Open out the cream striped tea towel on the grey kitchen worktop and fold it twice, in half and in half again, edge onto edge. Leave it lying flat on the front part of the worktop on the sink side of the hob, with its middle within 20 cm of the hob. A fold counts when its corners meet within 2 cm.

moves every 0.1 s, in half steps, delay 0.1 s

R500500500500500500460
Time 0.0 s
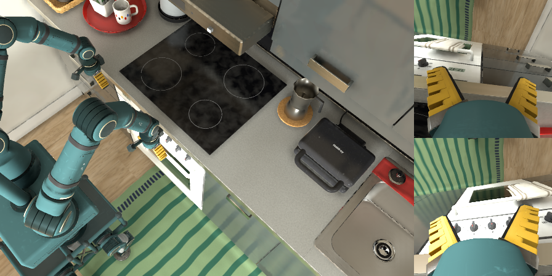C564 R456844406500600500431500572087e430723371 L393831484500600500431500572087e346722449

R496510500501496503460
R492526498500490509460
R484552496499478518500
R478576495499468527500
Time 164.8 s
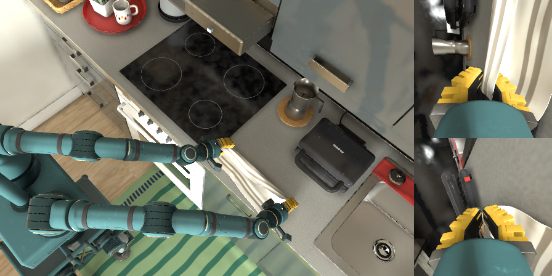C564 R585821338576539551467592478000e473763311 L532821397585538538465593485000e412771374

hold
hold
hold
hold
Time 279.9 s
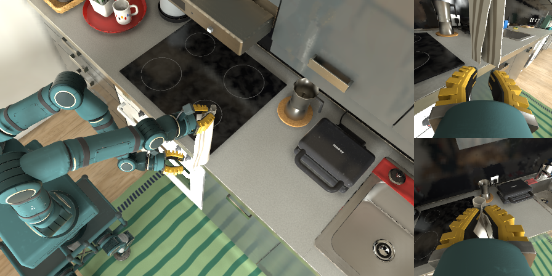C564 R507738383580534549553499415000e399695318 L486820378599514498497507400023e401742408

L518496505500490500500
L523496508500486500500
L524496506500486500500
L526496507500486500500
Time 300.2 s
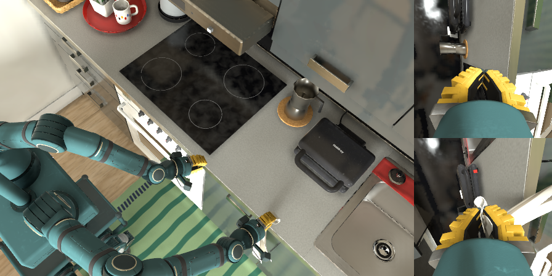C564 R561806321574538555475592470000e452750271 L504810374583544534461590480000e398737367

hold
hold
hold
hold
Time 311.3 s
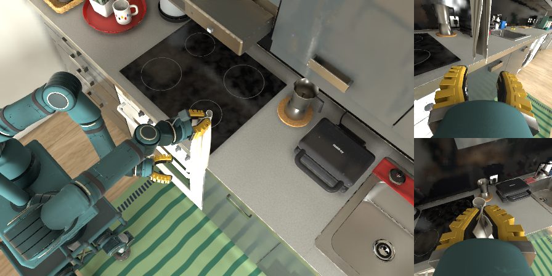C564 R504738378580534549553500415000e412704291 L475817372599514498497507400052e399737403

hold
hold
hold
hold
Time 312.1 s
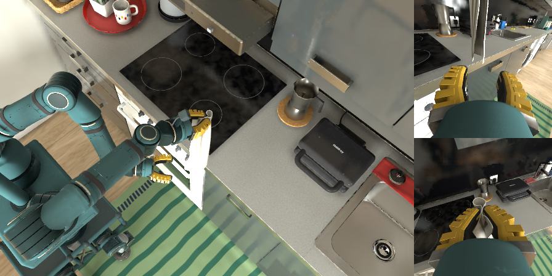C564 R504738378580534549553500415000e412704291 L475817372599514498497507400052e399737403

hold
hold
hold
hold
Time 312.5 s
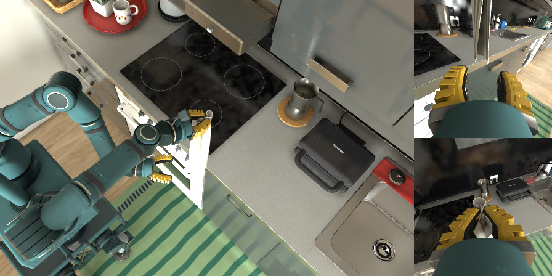C564 R504738378580534549553500415000e412704291 L475817372599514498497507400052e399737403

hold
hold
hold
hold
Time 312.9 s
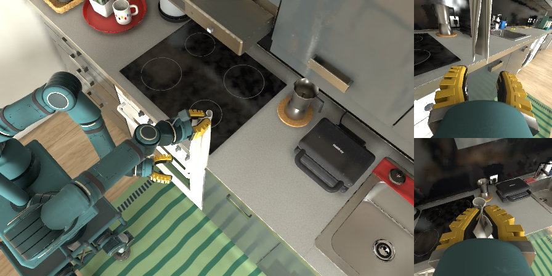C564 R504738378580534549553500415000e412704291 L475817372599514498497507400052e399737403

hold
hold
hold
hold
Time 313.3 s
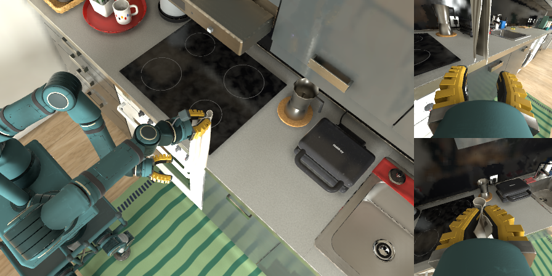C564 R504738378580534549553500415000e412704291 L475817372599514498497507400052e399737403

hold
hold
hold
hold
hold
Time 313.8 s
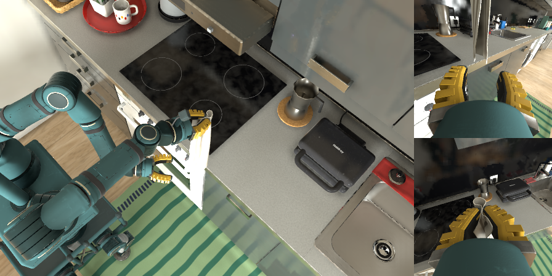C564 R504738378580534549553500415000e412704291 L475817372599514498497507400052e399737403

hold
hold
hold
hold
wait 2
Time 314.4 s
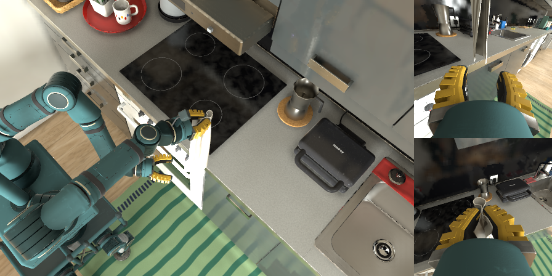C564 R504738378580534549553500415000e412704291 L475817372599514498497507400052e399737403

hold
hold
hold
hold
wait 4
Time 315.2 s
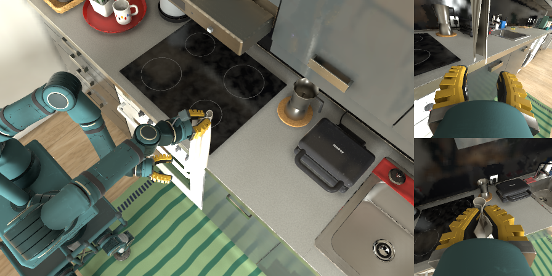C564 R504738378580534549553500415000e412704291 L475817372599514498497507400052e399737403

hold
hold
hold
hold
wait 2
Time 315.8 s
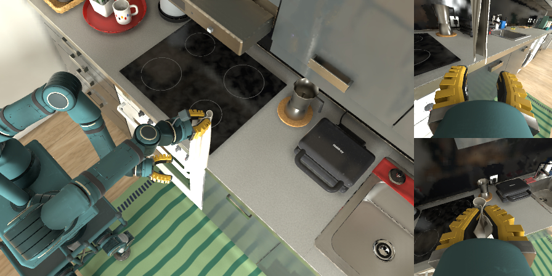C564 R504738378580534549553500415000e412704291 L475817372599514498497507400052e399737403

hold
hold
hold
hold
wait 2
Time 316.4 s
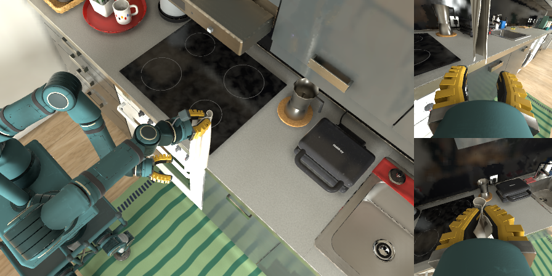C564 R504738378580534549553500415000e412704291 L475817372599514498497507400052e399737403

hold
hold
hold
hold
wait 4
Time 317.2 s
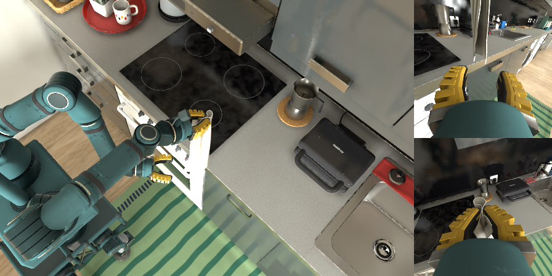C564 R504738378580534549553500415000e412704291 L475817372599514498497507400052e399737403

hold
hold
hold
hold
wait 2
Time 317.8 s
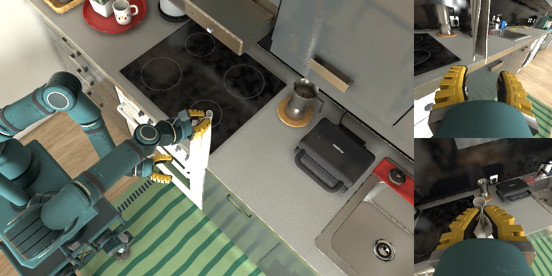C564 R504738378580534549553500415000e412704291 L475817372599514498497507400052e399737403

hold
hold
hold
hold
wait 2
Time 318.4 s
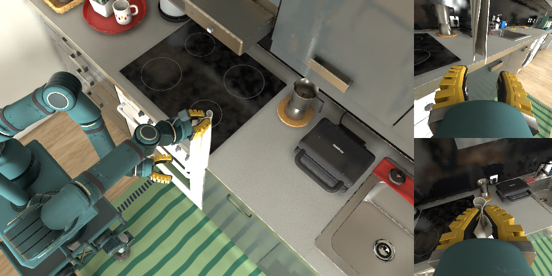C564 R504738378580534549553500415000e412704291 L475817372599514498497507400052e399737403

hold
hold
hold
hold
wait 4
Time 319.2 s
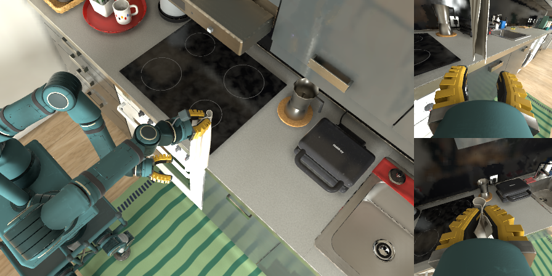C564 R504738378580534549553500415000e412704291 L475817372599514498497507400052e399737403

hold
hold
hold
hold
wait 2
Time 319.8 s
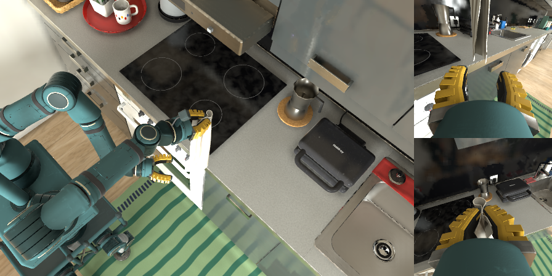C564 R504738378580534549553500415000e412704291 L475817372599514498497507400052e399737403

hold
hold
hold
hold
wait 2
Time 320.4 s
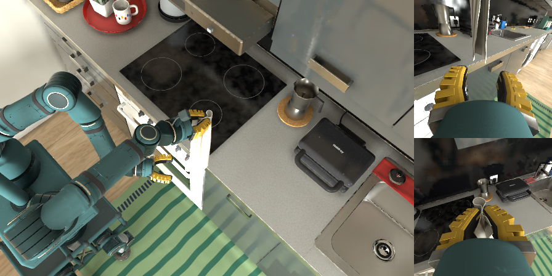C564 R504738378580534549553500415000e412704291 L475817372599514498497507400052e399737403

hold
hold
hold
hold
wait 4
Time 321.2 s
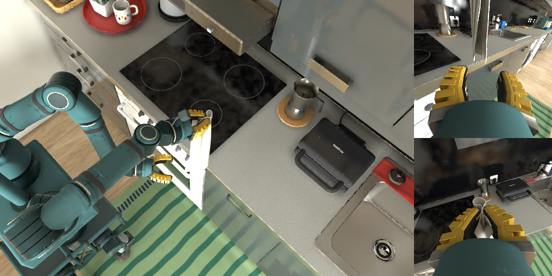C564 R504738378580534549553500415000e412704291 L475817372599514498497507400052e399737403

hold
hold
hold
hold
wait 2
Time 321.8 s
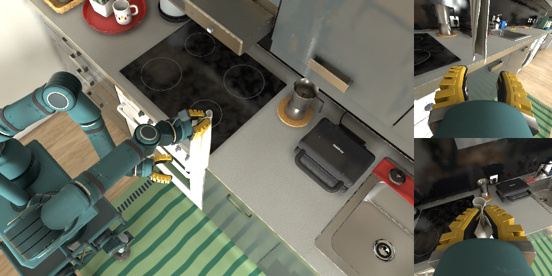C564 R504738378580534549553500415000e412704291 L475817372599514498497507400052e399737403

hold
hold
hold
hold
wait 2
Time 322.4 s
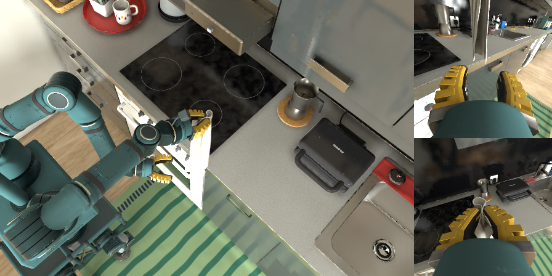C564 R504738378580534549553500415000e412704291 L475817372599514498497507400052e399737403

hold
hold
hold
hold
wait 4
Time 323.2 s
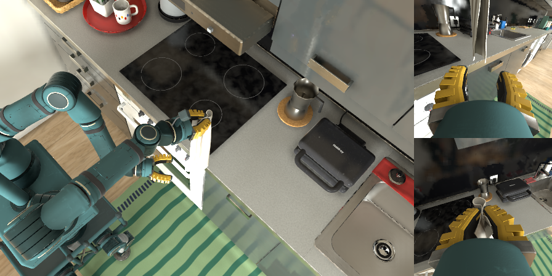C564 R504738378580534549553500415000e412704291 L475817372599514498497507400052e399737403

hold
hold
hold
hold
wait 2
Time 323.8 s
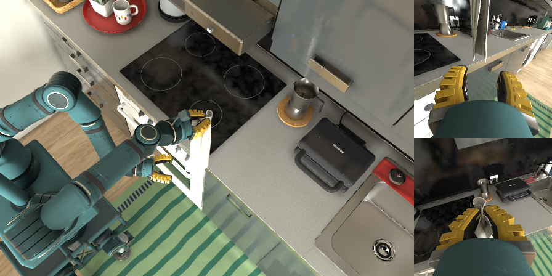C564 R504738378580534549553500415000e412704291 L475817372599514498497507400052e399737403

hold
hold
hold
hold
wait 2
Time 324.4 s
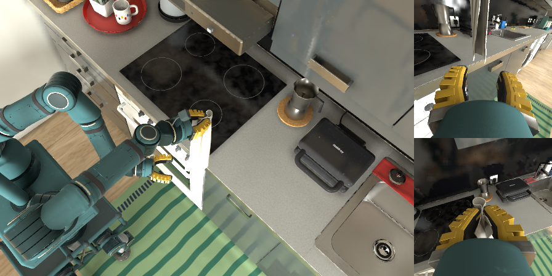C564 R504738378580534549553500415000e412704291 L475817372599514498497507400052e399737403

hold
hold
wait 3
L501502503500498500467
L502502505
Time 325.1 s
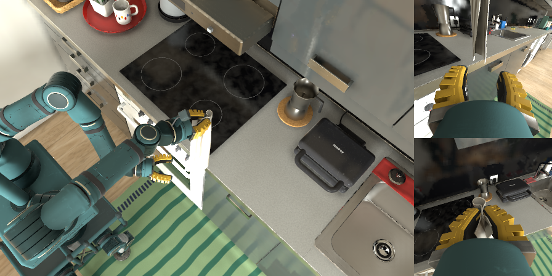C564 R504738378580534549553500415000e412704291 L475817372599514498497507400052e399737403

L504502509500496500500
L504504514500494500500
L505504516499494502500
L507506517499494502500
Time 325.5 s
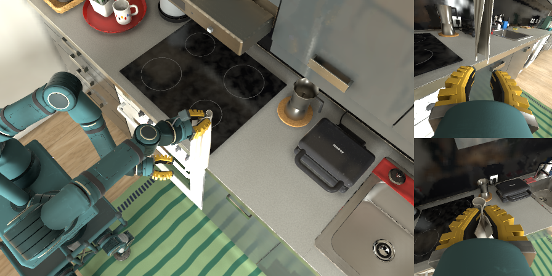C564 R504738378580534549553500415000e412704291 L476818374599514501500507400021e399738403

L507504517500494500500e503502495
L508506515500492500500
L514504512500492500500
L522504510500492500500
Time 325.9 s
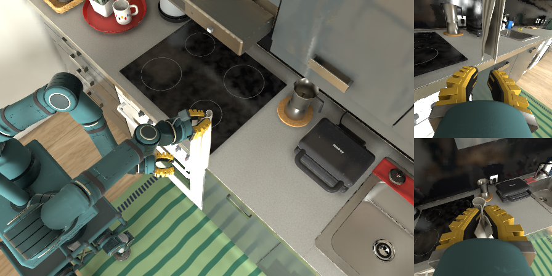C564 R504738378580534549553500415000e412703291 L477819377599514505504507400020e400738403

L528506506500492500500
L534506505500492500500
L535504503500492500500
L533502502
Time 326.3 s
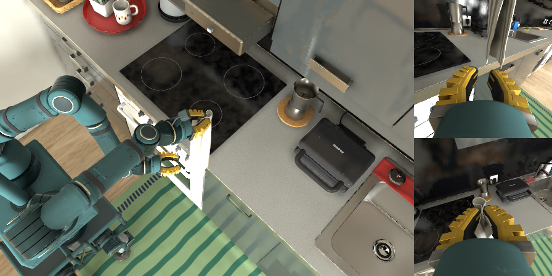C564 R504738378580534549553500415000e412703291 L483820379598514511510507401020e402741402

L530500500
L527498501500498500500
L526498503
L529498502
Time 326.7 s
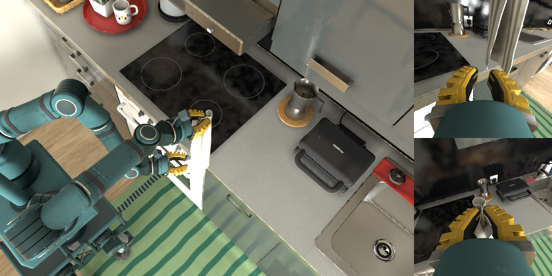C564 R504738378580534549553500415000e412703291 L489820379598514514513507401020e403744401

L529500502
L527498501
L525498500e503506490
L525498500
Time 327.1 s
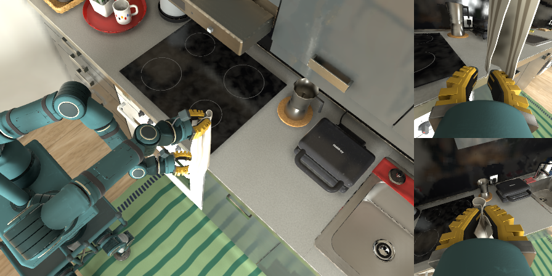C564 R504738378580534549553500415000e412703291 L495820379598514514513507401020e404746401

L518500501
L512500502
L506500501
hold
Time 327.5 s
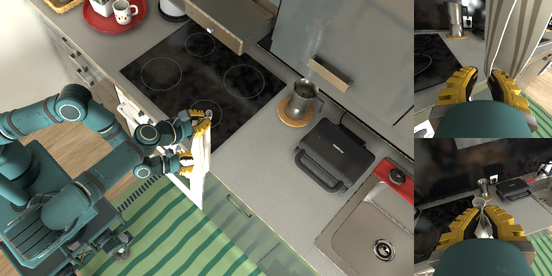C564 R504738378580534549553500415000e412704291 L499820380598514514513507401020e405747399

hold
hold
hold
hold
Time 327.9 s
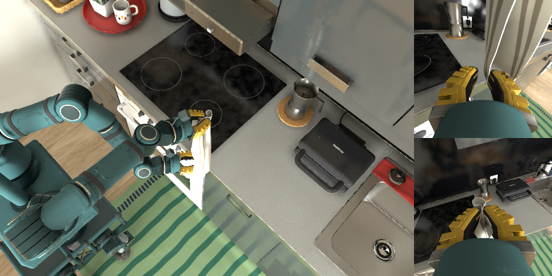C564 R504738378580534549553500415000e412704291 L500820379598514514513507401020e405747399

hold
hold
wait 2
L500500500500500500480
hold
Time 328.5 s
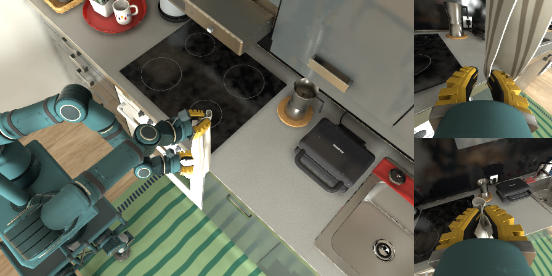C564 R504738378580534549553500415000e412704291 L500820380598514514513507401020e405747399

hold
hold
hold
hold
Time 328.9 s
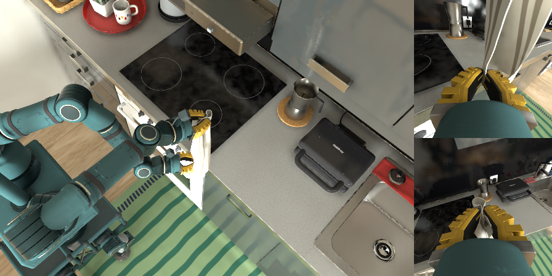C564 R504738378580534549553500415000e412704291 L500820380598514514513507401000e405747399

hold
hold
hold
hold
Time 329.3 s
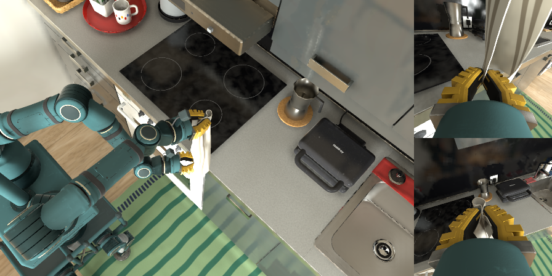C564 R504738378580534549553500415000e412704291 L500820380598514514513507401000e405747399

hold
hold
hold
hold
